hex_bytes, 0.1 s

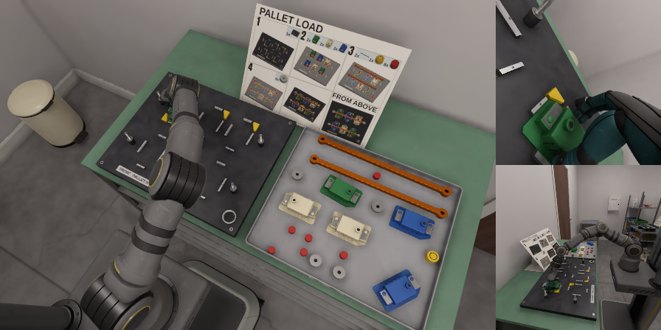R -272 821 615, 14 96 24, -86 1 50, 57, tips 13 1 105, 21 71 106, 6 71 106. Base. Camera 869, -6 90 44, 100 7 0

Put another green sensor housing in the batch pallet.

7EE7F77C18008008004968008128007F37FE7F4800800800800800800
